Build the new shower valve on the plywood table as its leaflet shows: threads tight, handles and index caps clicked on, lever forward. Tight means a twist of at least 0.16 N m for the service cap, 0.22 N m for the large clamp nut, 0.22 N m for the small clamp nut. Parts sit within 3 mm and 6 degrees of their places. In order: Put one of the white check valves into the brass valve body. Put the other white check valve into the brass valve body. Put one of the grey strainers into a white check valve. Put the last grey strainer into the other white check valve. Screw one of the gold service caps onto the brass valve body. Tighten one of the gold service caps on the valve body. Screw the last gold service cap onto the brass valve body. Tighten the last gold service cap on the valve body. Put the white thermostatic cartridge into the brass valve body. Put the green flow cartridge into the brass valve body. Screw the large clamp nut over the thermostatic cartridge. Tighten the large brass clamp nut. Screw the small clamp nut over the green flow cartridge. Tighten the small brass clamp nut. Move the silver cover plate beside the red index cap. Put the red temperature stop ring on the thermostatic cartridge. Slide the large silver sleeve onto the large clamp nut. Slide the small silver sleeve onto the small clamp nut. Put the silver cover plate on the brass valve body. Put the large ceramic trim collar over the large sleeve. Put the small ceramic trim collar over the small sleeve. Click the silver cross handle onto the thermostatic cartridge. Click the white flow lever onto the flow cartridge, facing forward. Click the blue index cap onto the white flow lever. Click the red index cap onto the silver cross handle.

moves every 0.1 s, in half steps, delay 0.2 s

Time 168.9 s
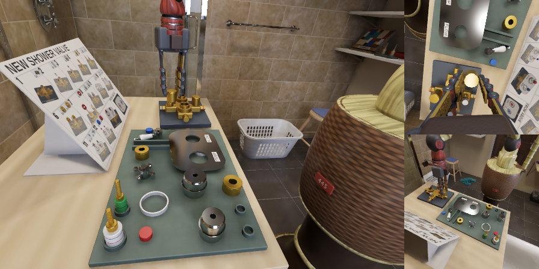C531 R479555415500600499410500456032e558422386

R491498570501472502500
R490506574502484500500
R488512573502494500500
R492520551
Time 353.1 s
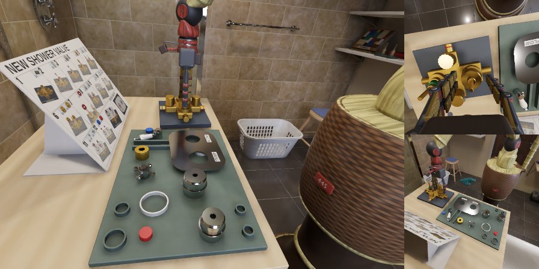C531 R490569432499600501505501400067e559428396

R502496499
R502496499498500500500
hold
R502496499
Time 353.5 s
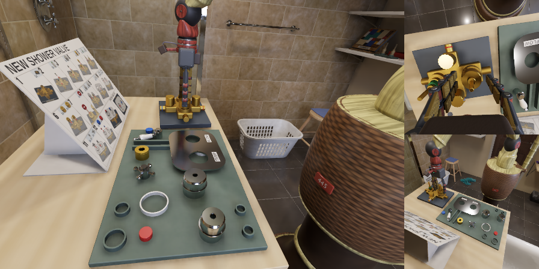C531 R490569432500600500505500400067e558428396

hold
R504496499502496500500
R504496499502474500500
R502496499500450500500
R500496498500440500500
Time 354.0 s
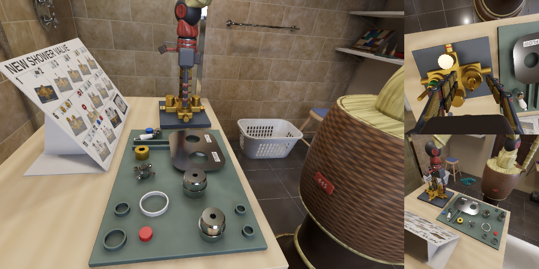C531 R490569432500600500506500400067e558428396

R502496499500438500500
R502496499500438500500
R502496499500440500500
R502496499500440500500
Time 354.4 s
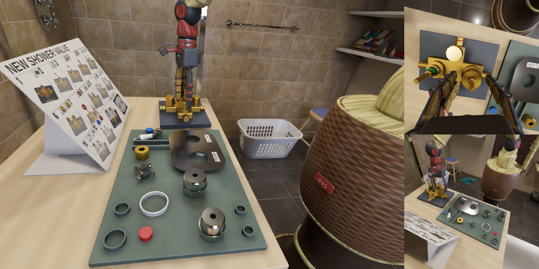C531 R490569432500600500551500414067e558428396

R502496499500438500500
R502496499500438500500
R502496499500438500500
R502496499500438500500
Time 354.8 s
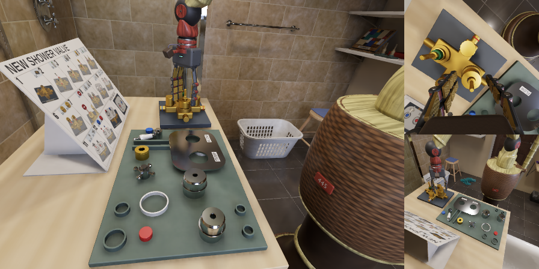C531 R490569432500600500581500441067e558428396

R502496499500440500500
R502496499500440500500
R502496499500438500500
R502496499498438500500
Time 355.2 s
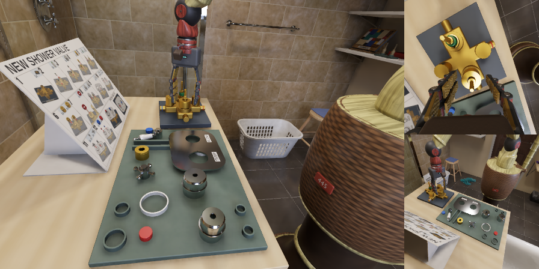C531 R490569432500600500599500483067e558428396

R500496498498438500500
R500496500500440502500
R502496499500440502500
R504496499500438500500
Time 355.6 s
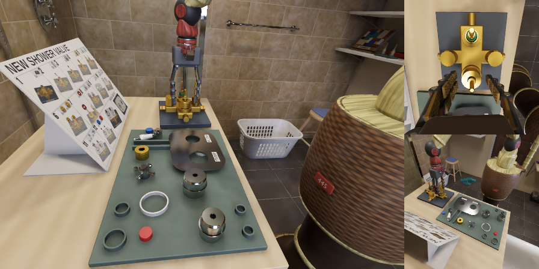C531 R489569432501600499594500535067e558428396

R502496499500438500500
R502496499500438500500
R502498499502438500500
R502496499502440500500
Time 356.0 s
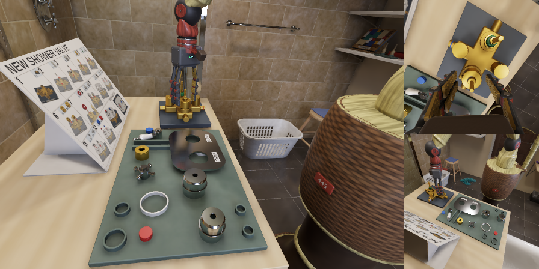C531 R490569432500600499572500569067e558428396

R502496499500440500500
R502496499500438500500
R504496499500438502500
R502496499500444502500
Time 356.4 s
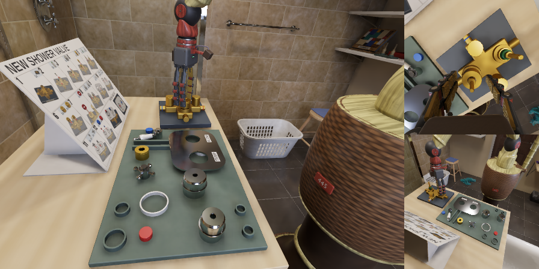C531 R490569432500600500534500594067e558428396

R502496500500464500500
hold
hold
hold
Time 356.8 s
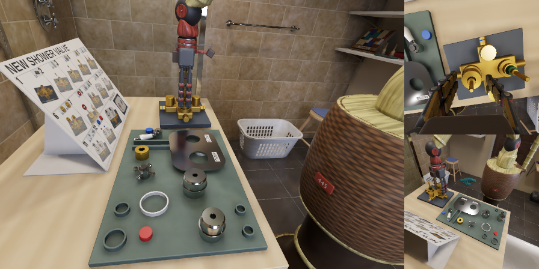C531 R490569432500600500496500600067e558428396

R503496497
hold
hold
hold
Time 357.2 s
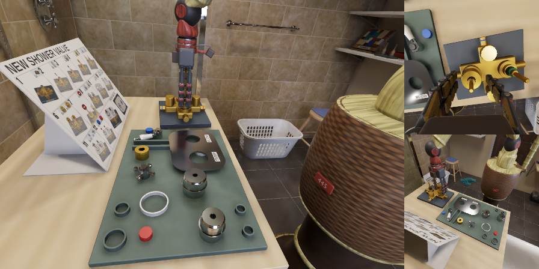C531 R490569432500600500495500600067e558428396

R502496499500500500460
R502496499500500500460
R502496499500500500460
hold
R502496499500500500460
R502496499500500500460
R502496499500500500460
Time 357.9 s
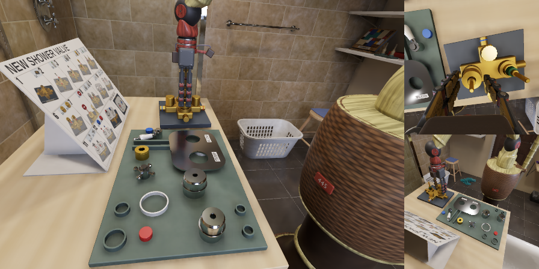C531 R490569432500600500495500600050e558428396

R502496499500500500490
R502496499500500502490
R502496499500500502490
R500496498500500500500
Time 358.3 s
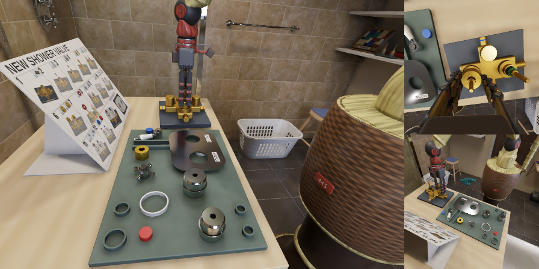C531 R490569432501600500495500600044e558428396

hold
hold
R502496499
hold
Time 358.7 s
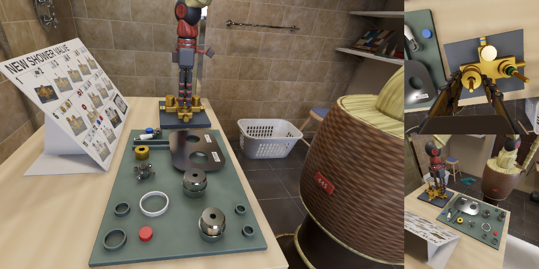C531 R490569432500600500495500600044e558428396

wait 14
R502496499500518500500
R502496499500550500500
R502496499500572500500
R502496499500578500500
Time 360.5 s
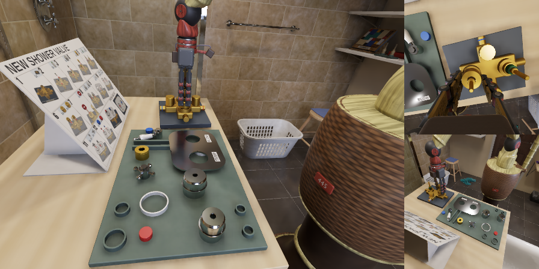C531 R490569432500600500505500600044e558428396

R502496499500580500500
R502496499500580500500
R502496499500580500500
R502496499500580500500
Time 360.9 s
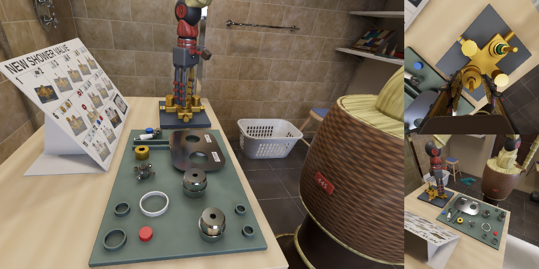C531 R490569432500600500560500580044e558428396

R502496499500580500500
R502496499500580500500
R502496499500582500500
R502496499500472500500
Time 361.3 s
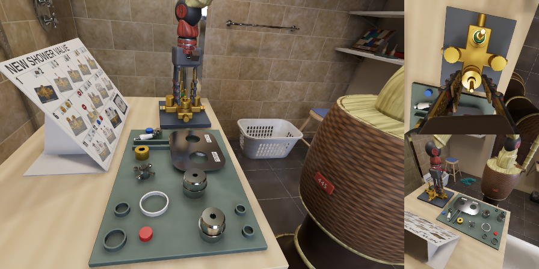C531 R490569432500600500596500527045e558428396

hold
hold
hold
hold
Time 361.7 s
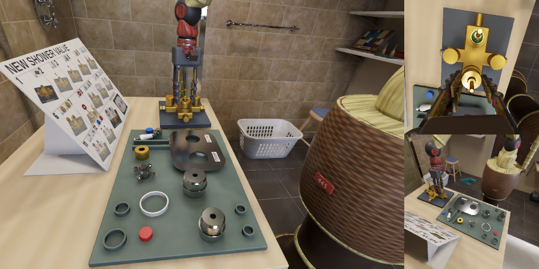C531 R490569432500600499593500537044e558428396

R502496499500500500523
hold
hold
hold
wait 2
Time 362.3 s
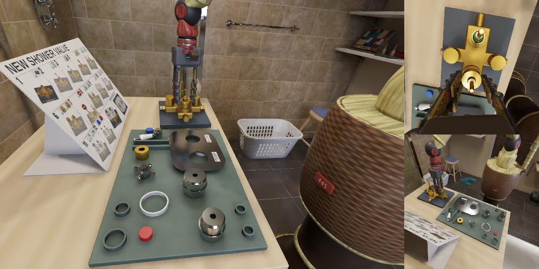C531 R490569432500600499593500538048e558428396

hold
hold
hold
hold
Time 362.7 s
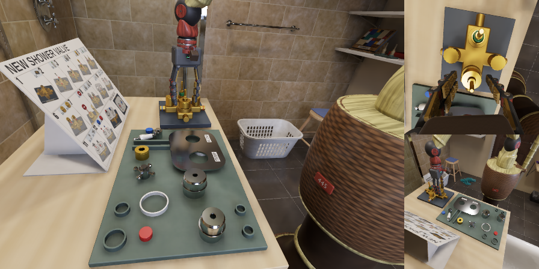C531 R490569432500600499593500538067e558428396

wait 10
R502496499500486500500
R502496499500462500500
R502496499500444500500
R502496499500438502500
R502496499500438502500
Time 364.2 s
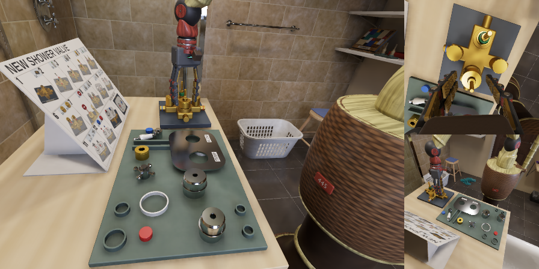C531 R490569432501600499581500559067e558428396

R502496499500438500500
R502496499502438500500
R502496499502440500500
R502496499500440500500
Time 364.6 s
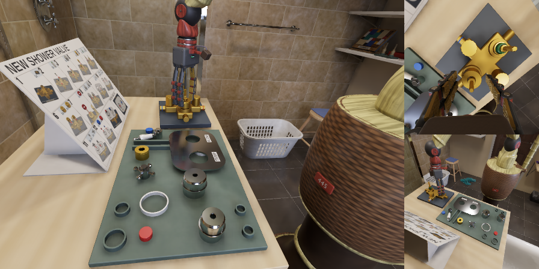C531 R490569432500600500545500589067e558428396

R502496499500452500500
R502496499500476500500
R502496499
hold
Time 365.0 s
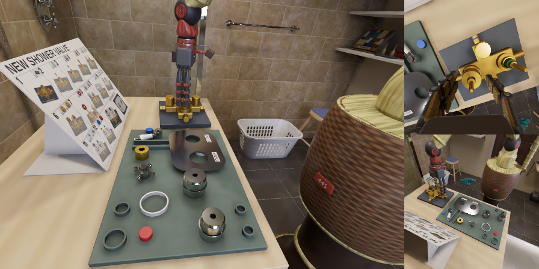C531 R490569432500600500514500599067e558428396

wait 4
R502496499500500500460
R502496499500500500460
R502496499500500500460
hold
hold
R502496499500500502460
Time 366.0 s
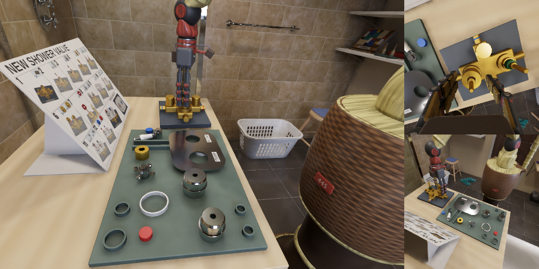C531 R490569432501600500513500599067e558428396

R502496499500500502460
R502496499500500500460
R502496499500500500460
R502496499500500500490
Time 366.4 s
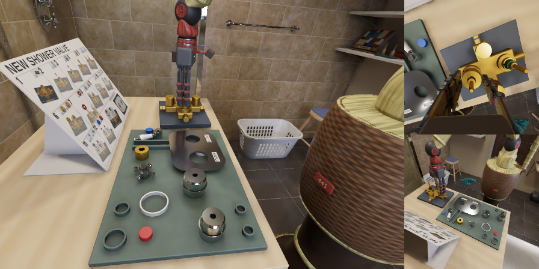C531 R490569432500600499513501599045e558428396

R502496499500500500490
R502496499500500500490
hold
hold
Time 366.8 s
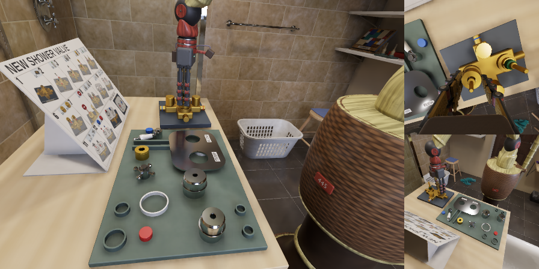C531 R490569432500600499513501599044e558428396

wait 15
R502496499500506500500
R502496499500514500500
R502496499500522500500
R502496499500500500500
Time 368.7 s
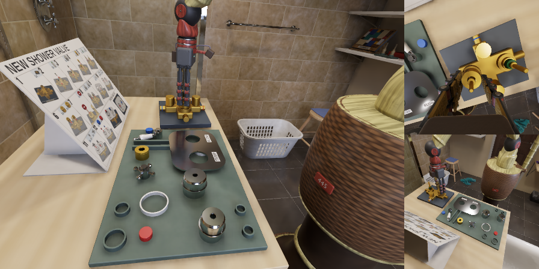C531 R490569432500600499517501599044e558428396

hold
hold
hold
hold
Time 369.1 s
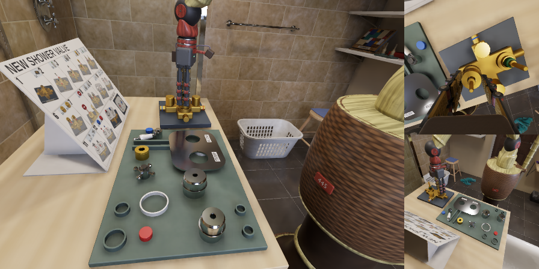C531 R490569432500600499518501598044e558428396

R502496499500496500523
hold
R502496499500498500500
hold
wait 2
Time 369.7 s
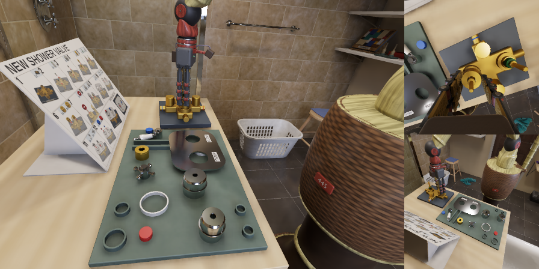C531 R490569432501600499517501599047e558428396

hold
hold
hold
hold
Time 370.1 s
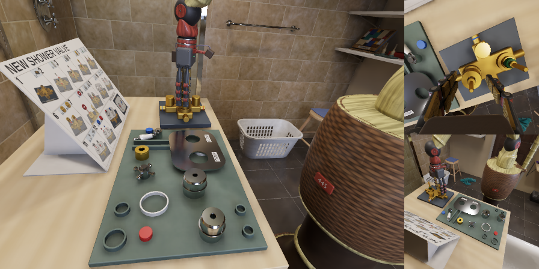C531 R490569432501600499517501599067e558428396

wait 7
R502476499
R502454499500500500497
R502428499
R505418497500500500492
R499420496
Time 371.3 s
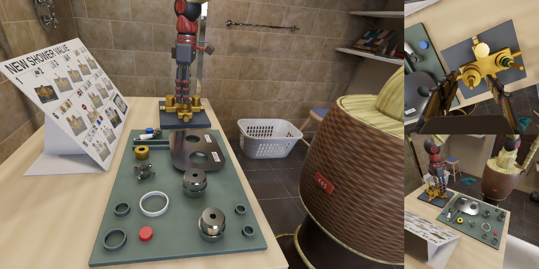C531 R490564432500600499517501599067e560426395

R498436489500496500500
R493460478500482500500
R489476469500470500500
R487490460500464498500
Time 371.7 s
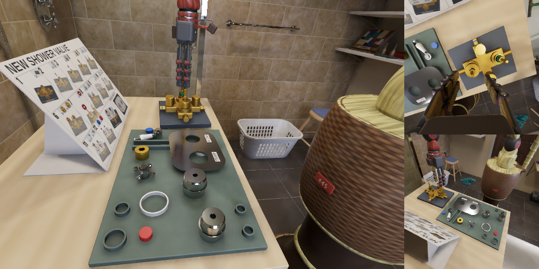C531 R489548431500600500514500599059e566417391

R486498455500464500500
R485504453500464500500
R486504455500464500497
R486504455500464500507
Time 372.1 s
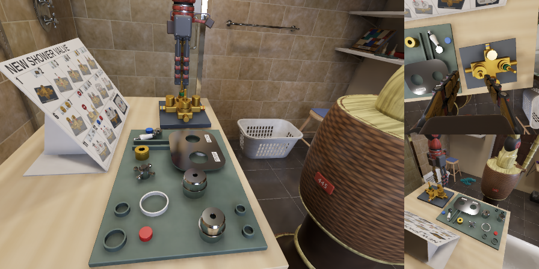C531 R486547423500600500491500600059e565417388

R486504457500464502500
R486504455500464502500
R488502456500464500500
R486504455500464500500
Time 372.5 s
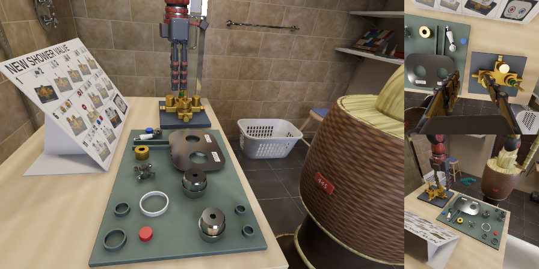C531 R483548414501600500464500593056e562417384

R486504455498464501497
R486504455498464501507
R486504457500464500500
R486504457500464500500
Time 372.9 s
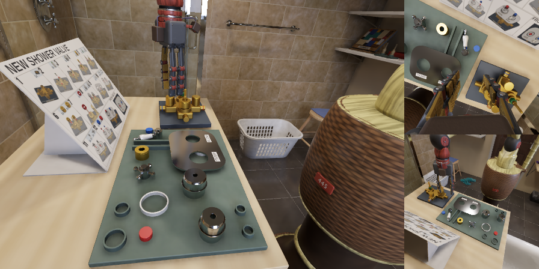C531 R479550405500600500440500580056e560418380

R484504455500464502505
R486504455500464502500
R488504458500464500500
R486504455500464500500
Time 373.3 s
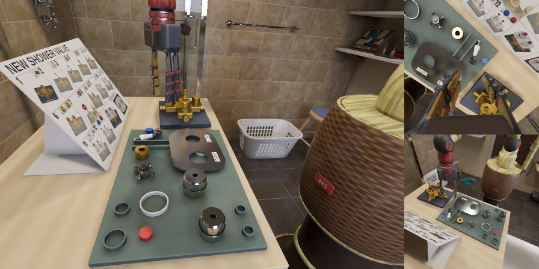C531 R475552394500600500419500558053e557420375

R486504455500464502506
R486504455500464502500
R486504455500464502500
R486504455500464500500
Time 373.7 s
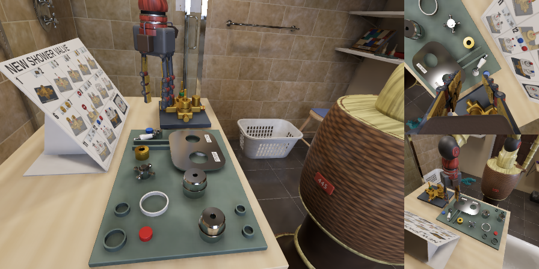C531 R472553386500600500407500537049e555421371

R486504455500464500500
R485510453500466502500
R483520453500470502503
R487538454500482500503
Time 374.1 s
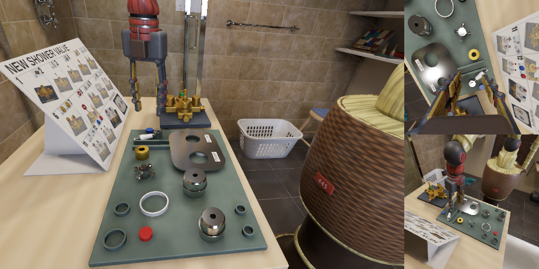C531 R469555377500600501401500511049e553423367

R489552460500494500503
R494552476500500502503
R500542492500500502497
R504522499
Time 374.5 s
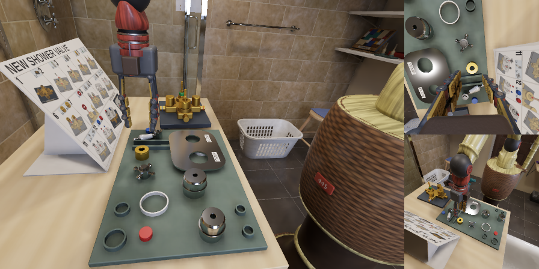C531 R464565366500600501400500496052e546430362

R504504501
hold
hold
hold
